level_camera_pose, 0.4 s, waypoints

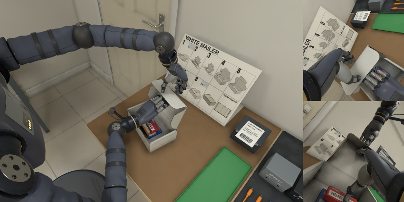R 41 659 540, 66 60 45, 50 -80 34, 96, tips 12 -37 105, 21 120 116, 5 122 116, -12 121 113, -28 117 92. L 87 558 557, -29 95 -6, -94 -30 -17, 51, tips 15 -12 124, 21 -78 126, 4 -78 126, -13 -79 122, -27 -81 109. Base. Camera 1569, 1 75 67, 100 -1 0
R510665385566560545550420534096t500500500i500500500m500500500r500500500l500500500 L522639389471595494406470483051t500500500i500500500m500500500r500500500l500500500 B500500500

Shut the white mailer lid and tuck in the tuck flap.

R511667385567559545549419534096t502493494m499499501l500500501 L522640390471596494406470483045t500494500
